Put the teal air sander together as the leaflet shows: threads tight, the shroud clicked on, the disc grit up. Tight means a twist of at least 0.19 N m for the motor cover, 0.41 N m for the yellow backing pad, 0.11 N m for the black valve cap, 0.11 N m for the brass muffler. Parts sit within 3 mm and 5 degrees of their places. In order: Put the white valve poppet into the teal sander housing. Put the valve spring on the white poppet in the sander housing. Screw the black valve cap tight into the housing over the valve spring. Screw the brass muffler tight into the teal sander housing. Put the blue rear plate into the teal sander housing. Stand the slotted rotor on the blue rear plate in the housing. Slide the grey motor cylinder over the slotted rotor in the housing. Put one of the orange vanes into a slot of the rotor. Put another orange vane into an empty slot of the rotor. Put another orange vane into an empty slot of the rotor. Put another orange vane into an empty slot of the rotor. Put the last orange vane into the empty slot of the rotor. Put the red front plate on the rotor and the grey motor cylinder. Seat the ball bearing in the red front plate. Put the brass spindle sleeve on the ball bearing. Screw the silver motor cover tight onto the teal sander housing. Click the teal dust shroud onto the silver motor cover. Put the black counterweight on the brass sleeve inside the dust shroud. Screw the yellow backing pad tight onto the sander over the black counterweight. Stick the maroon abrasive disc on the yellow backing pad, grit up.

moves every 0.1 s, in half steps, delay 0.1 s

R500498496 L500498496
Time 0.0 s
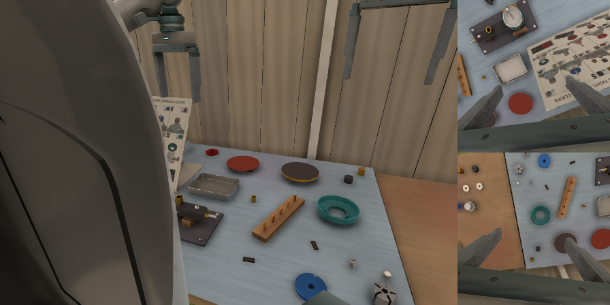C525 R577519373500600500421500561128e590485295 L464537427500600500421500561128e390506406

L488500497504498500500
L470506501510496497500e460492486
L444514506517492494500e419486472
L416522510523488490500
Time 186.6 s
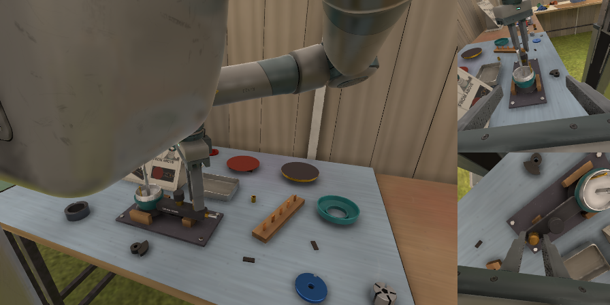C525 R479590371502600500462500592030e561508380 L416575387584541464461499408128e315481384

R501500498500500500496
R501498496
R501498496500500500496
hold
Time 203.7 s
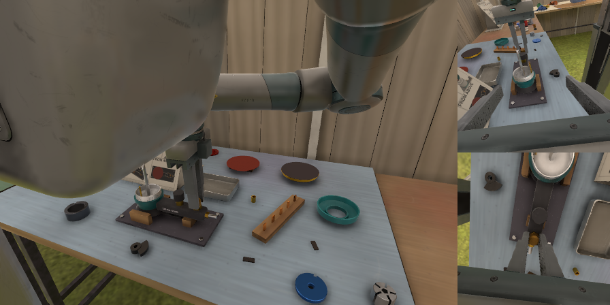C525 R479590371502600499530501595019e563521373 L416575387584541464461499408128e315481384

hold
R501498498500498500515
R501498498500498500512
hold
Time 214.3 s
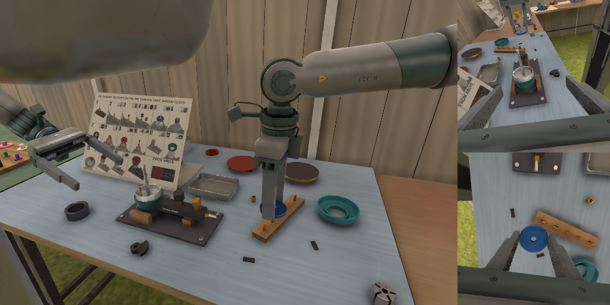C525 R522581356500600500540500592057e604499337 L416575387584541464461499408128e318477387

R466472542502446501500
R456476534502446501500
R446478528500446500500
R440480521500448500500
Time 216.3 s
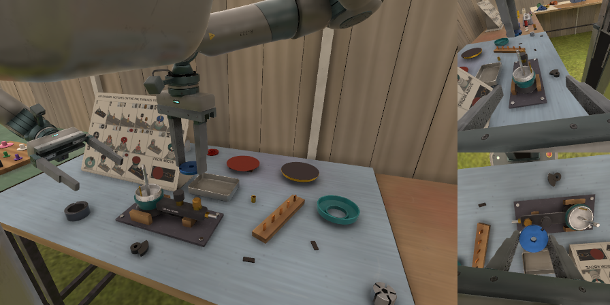C525 R475567376499600500416500554057e559480385 L416575387584541464461499408128e318477387

R433482516500448500500
R432482518500448500500
R431484518500446500500
R426488518502446501500
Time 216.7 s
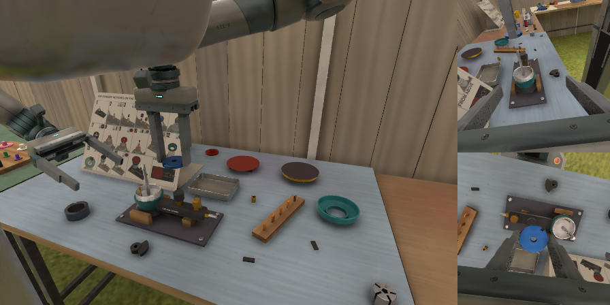C525 R465564379500600500404500529057e548476389 L416575387584541464461499408128e318477387

R420492518502446501500
R416494516502446501500
R416498516502448501500
R433506512502460501500
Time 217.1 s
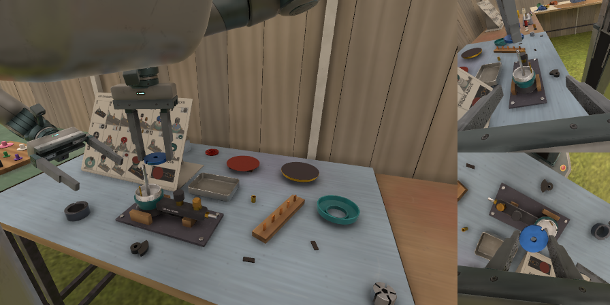C525 R453563382500600500400500500057e536473393 L416575387584541464461499408128e318477387

R452512507499472502500
R476512501
hold
hold
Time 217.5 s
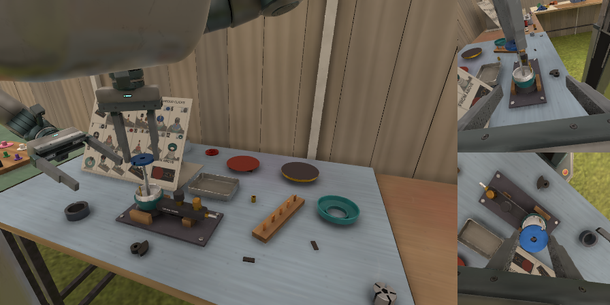C525 R445565384500600499401499485057e527473394 L416575387584541464461499408128e318477387

hold
hold
hold
hold
R501500498
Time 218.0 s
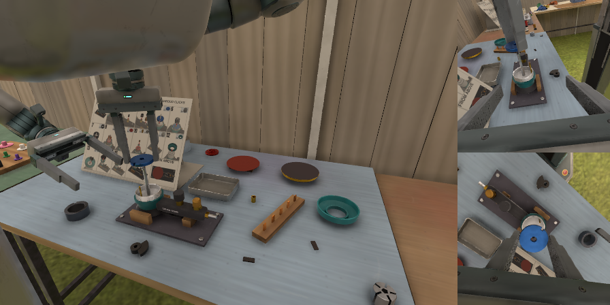C525 R445565384499600499401499485057e527473393 L416575387584541464461499408128e318477387

R501504498501498498500
R501508498
R501510498
R501512498503500499500
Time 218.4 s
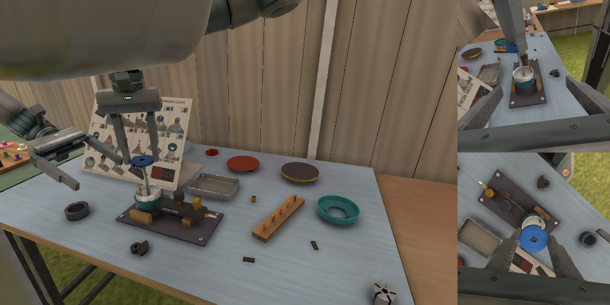C525 R445566384500600499401500484057e526473393 L416575387584541464461499408128e318477387

R501512498
R501512496
R501512496500500500500
R501514496
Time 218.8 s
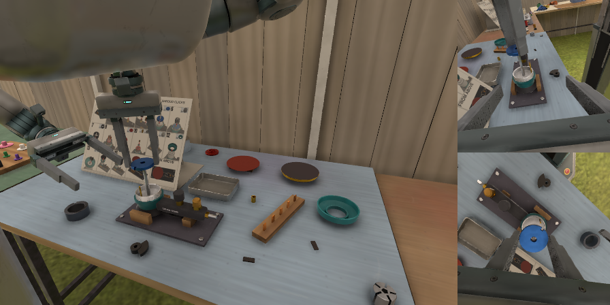C525 R445568384500600500401500484057e525475393 L416575387584541464461499408128e318477387

R501514498
R501514498
R501512498
R501512498
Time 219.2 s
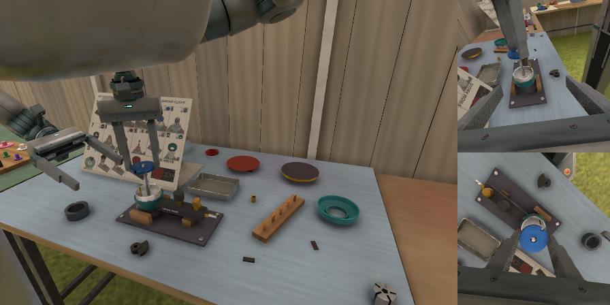C525 R445571384500600500401500484057e525476393 L416575387584541464461499408128e318477387

R501512496
R501512496
R501514496
R501514496
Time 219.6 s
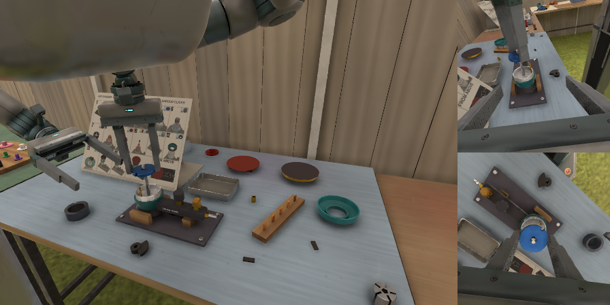C525 R445573384500600500401500484057e525477393 L416575387584541464461499408128e318477387

R501514496
R501512496
R501512498
R501512498e500522496
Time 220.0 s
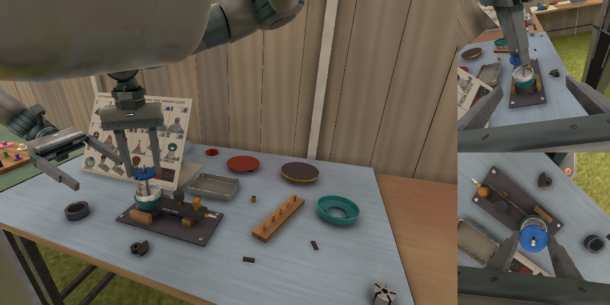C525 R445575384500600500401500484057e524479392 L416575387584541464461499408128e318477387

R501514498e503532493
R501512498e506538490
R501510498
hold
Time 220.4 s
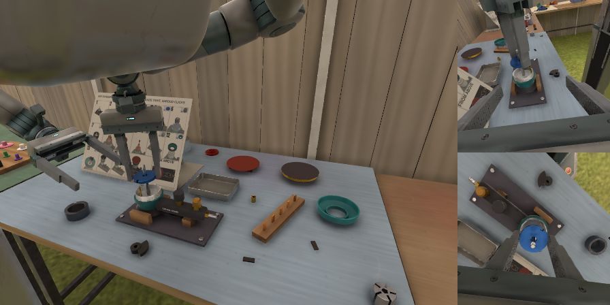C525 R445578384500600500401500484057e525483391 L416575387584541464461499408128e318477387

hold
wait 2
R501498496
R502500494
R502502494
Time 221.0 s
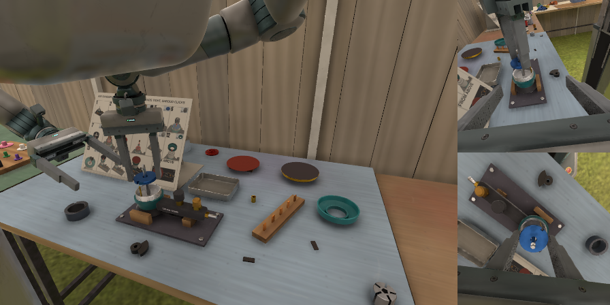C525 R445578384500600500401500484057e525485391 L416575387584541464461499408128e318477387

R502504494
R501506496
R501508496
R501508498
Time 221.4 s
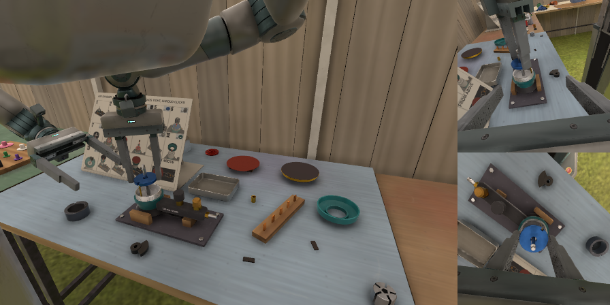C525 R445579384500600500401500484057e525485391 L416575387584541464461499408128e318477387

R503508499
R503506499
R503508497
R501508496
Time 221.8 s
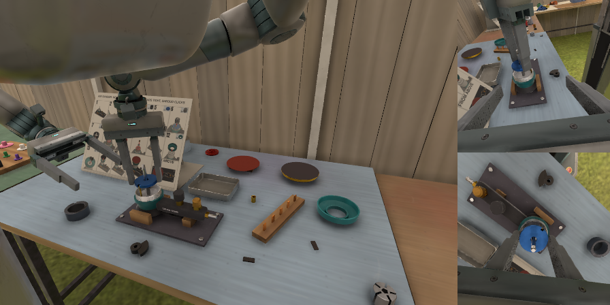C525 R445581384500600500401500484057e525486390 L416575387584541464461499408128e318477387

R501508496
R501508498
R501508498
R501508498
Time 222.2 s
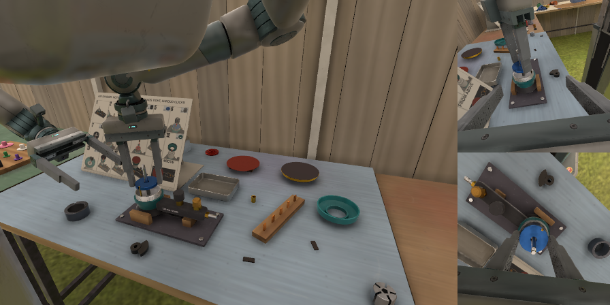C525 R445582384500600500401500484057e525487390 L416575387584541464461499408128e318477387

R501508498
R501508498
R501508496
R501508496
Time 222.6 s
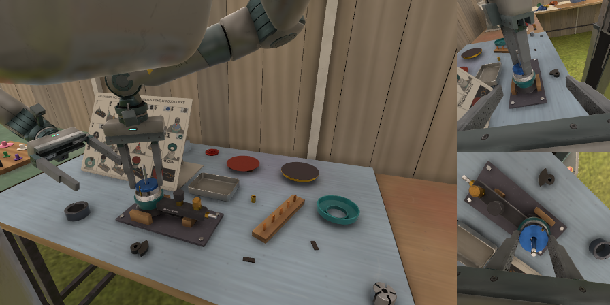C525 R445584384500600500401500484057e525488390 L416575387584541464461499408128e318477387

R501508496
R501508496
R501508496
R501508496
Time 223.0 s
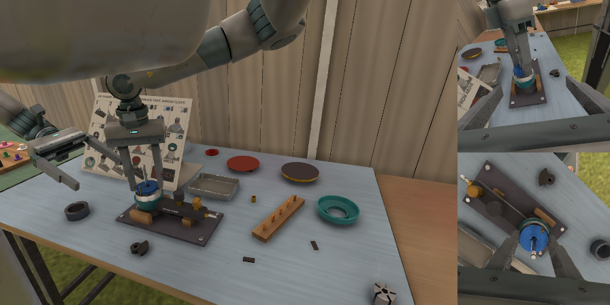C525 R445585384500600500401500484057e525489389 L416575387584541464461499408128e318477387

R501508498
R501508498
R501508498
R501506496
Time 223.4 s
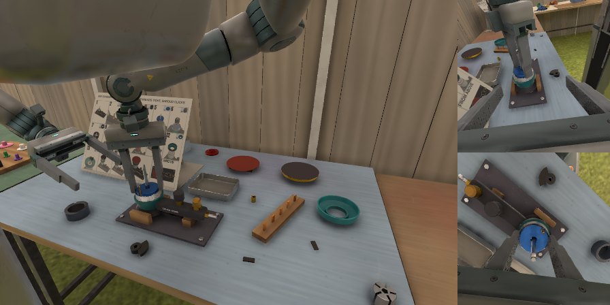C525 R445587384500600500401500484057e525490389 L416575387584541464461499408128e318477387

R501504496
R501498496
hold
hold
hold
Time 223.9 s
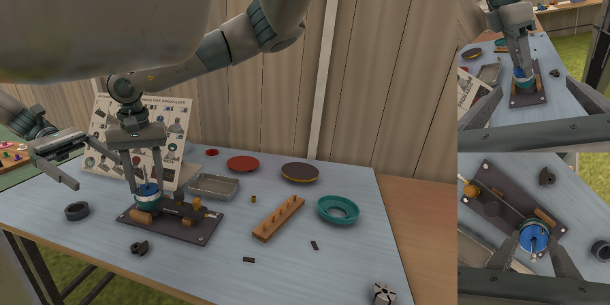C525 R445587384500600500401500484057e525490389 L416575387584541464461499408128e318477387

hold
hold
R501498498500500500514
R501498498500500500509
hold
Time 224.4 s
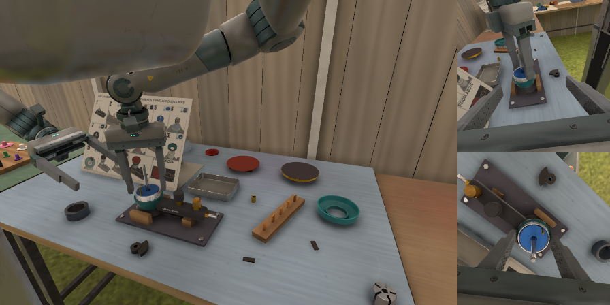C525 R445587384500600500401500484071e525490389 L416575387584541464461499408128e318477387

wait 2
R501496496
R501488496
R501472496
R501454498
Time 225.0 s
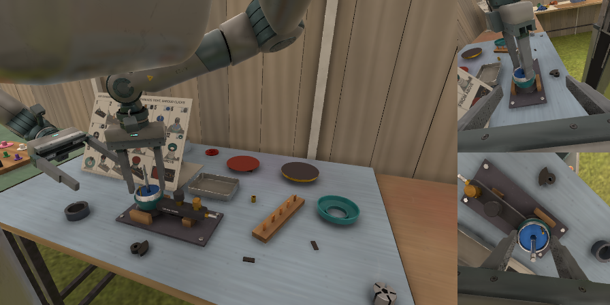C525 R445587384500600500401500484066e525490389 L416575387584541464461499408128e318477387

R501438498
R501438496
R501454496
R501474496
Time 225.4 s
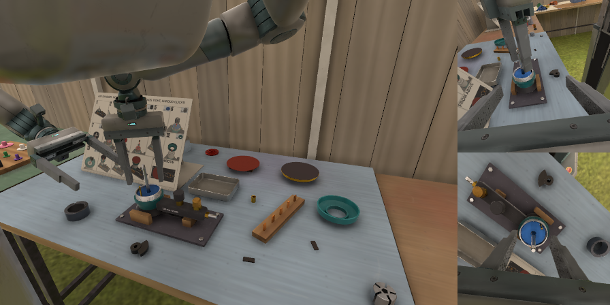C525 R445579384500600500401500484066e526485391 L416575387584541464461499408128e318477387

hold
hold
hold
hold
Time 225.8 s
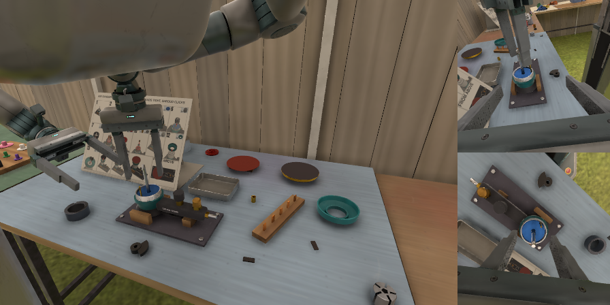C525 R445576384500600500401500484066e526483391 L416575387584541464461499408128e318477387

R503476497
R505454498
R515430495499502502500
R530422490499504502500
R560442483
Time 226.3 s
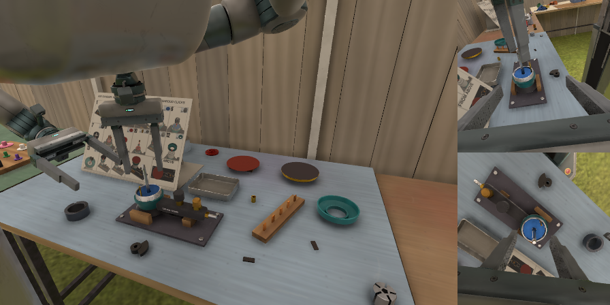C525 R446571384500600500401500484066e527480392 L416575387584541464461499408128e318477387

R592472474498506499500
R616500469
R627514467498506499497
R629520463
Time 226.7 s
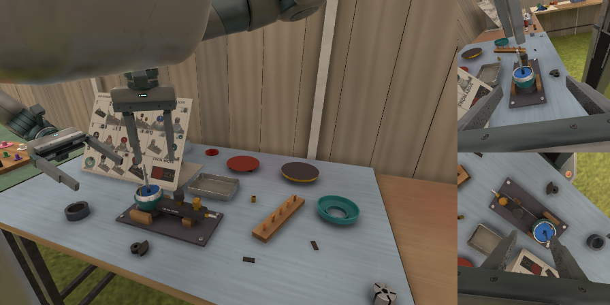C525 R457565381500600500401500487066e539475392 L416575387584541464461499408128e318477387

R629520463500506500495
R630520461500504500505
R630520461500504500490
R631520462501504498500
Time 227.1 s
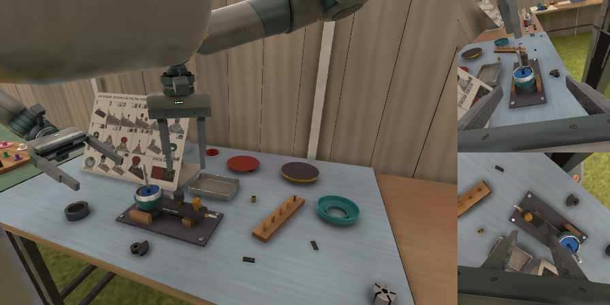C525 R476568376499600500401499489061e557476386 L416575387584541464461499408128e318477387

R631522462501506498500
R631522462
R632524460498506499500
R628524454
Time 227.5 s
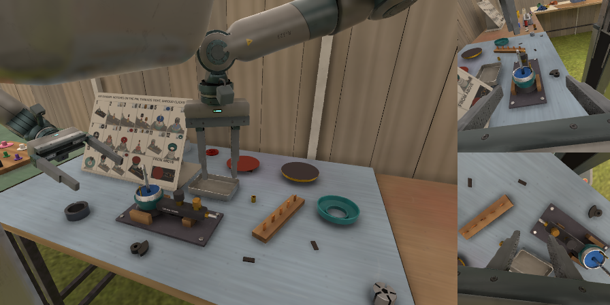C525 R496571371500600500400500492056e576476377 L416575387584541464461499408128e318477387

R621526445498506499497
R613530433500504500507e599500408
R608532424500506500500e597514392
R602534418e597534369
